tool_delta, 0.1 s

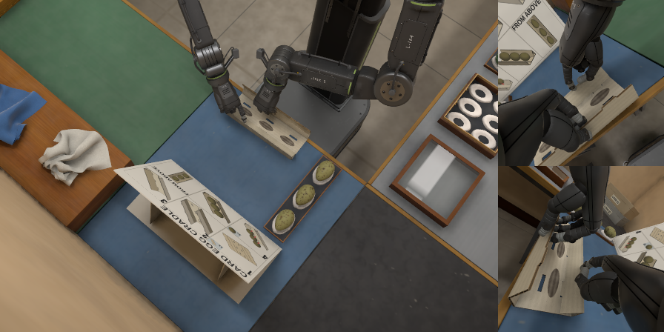R -41 1383 639, 1 100 -2, 49 -2 -87, 0, tips 28 65 79, 24 92 102, 5 34 54, -8 32 49, -18 31 46. L 59 1367 651, 18 95 24, 59 -30 75, 0, tips 13 -32 104, 17 -41 105, 6 -42 104, -11 -41 102, -23 -41 92. Base. Camera 1419, 1 95 31, 100 -1 0

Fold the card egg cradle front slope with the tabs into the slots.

R499497504502500500500t500500501i498488503m500499500r500500500l500500500 L500499502491500499500t505464478i498520488m499507496r502507496l502503499 B500500500
